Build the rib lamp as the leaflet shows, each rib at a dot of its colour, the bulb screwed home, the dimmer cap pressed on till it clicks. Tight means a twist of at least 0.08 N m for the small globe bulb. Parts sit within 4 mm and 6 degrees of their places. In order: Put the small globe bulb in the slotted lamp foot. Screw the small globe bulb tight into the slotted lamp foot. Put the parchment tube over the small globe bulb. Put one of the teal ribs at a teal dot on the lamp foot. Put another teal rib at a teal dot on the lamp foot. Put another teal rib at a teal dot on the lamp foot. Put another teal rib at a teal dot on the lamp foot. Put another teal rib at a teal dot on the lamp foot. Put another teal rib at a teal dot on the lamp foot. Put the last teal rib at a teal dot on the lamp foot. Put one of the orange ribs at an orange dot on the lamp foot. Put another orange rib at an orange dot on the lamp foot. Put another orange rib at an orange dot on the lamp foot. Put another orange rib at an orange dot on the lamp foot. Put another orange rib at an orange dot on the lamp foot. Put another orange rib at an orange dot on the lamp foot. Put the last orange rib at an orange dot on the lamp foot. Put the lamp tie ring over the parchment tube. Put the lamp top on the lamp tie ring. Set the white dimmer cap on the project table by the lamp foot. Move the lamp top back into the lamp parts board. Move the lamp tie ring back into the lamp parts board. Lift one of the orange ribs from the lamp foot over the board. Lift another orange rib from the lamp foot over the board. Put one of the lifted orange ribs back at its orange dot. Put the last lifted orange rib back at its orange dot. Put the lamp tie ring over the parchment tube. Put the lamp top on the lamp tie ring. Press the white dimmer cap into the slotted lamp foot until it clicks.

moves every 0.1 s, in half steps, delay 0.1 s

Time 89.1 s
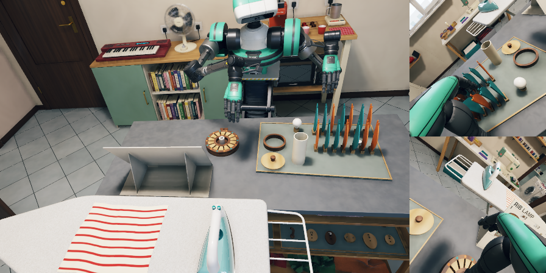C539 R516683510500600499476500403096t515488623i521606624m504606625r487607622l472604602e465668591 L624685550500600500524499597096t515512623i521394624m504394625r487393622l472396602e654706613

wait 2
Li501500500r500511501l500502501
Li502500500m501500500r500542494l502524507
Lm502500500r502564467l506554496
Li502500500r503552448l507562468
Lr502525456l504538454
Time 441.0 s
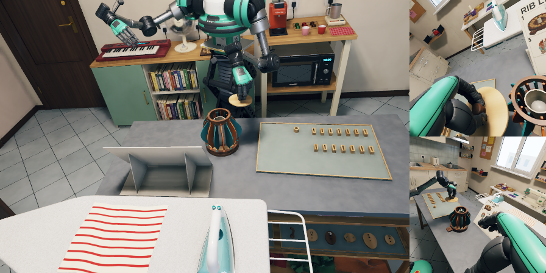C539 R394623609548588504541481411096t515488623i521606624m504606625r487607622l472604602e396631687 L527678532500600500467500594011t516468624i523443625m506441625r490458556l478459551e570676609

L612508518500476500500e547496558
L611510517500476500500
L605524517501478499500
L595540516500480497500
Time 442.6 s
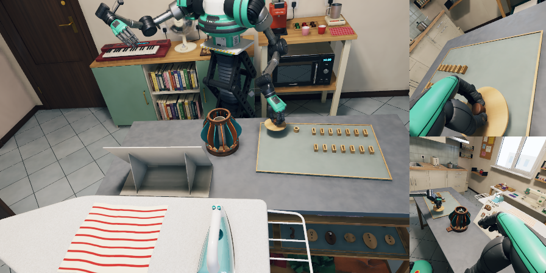C539 R394623609548588504541481411096t515488623i521606624m504606625r487607622l472604602e396631687 L566729539500600500441500581011t516468624i523443625m506441625r490458556l478459551e584671638

hold
L500498500
L500502500
L501514499
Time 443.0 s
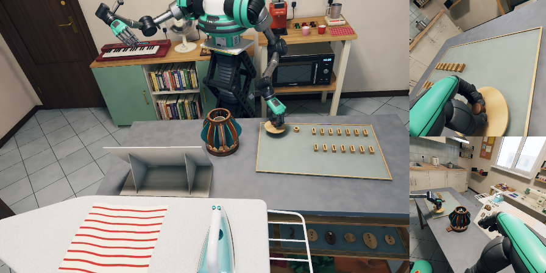C539 R394623609548588504541481411096t515488623i521606624m504606625r487607622l472604602e396631687 L565730539500600500441500581011t516468624i524443625m506441625r490457556l478458551e584671638

L500530497500502500500
L500534500
L500526500t499492498i499502499m500506497
L500512500t500497499i500501500m500502499
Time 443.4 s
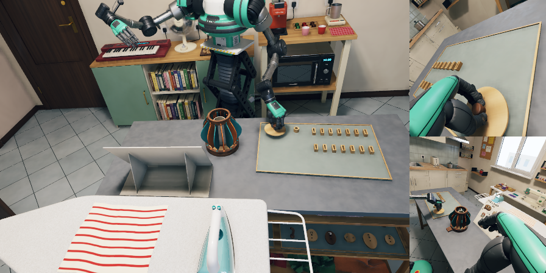C539 R394623609548588504541481411096t515488623i521606624m504606625r487607622l472604602e396631687 L565735539500600500442500581011t516468624i524443625m506441625r490457556l478458550e583672638

L500504500t500501500i500499500m500499500
Li500499500m500499500
Lt500502500i500498500m500498500
Lt500502500i500497500m500498500
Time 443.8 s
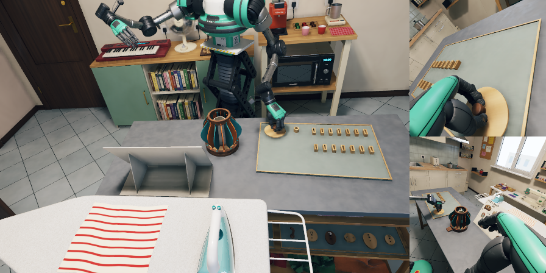C539 R394623609548588504541481411096t515488623i521606624m504606625r487607622l472604602e396631687 L565737539500600500442500581015t516470624i524441625m507440626r490457556l478458550e582672638

Lt500505500i500494500m500494500r500500501l500501501
Lt500511500i500488501m500487500r500500503l500502503
Lt500509500i500489501r500503505l501503504
Lt500504500i500492500m500493500r500502506l501501504
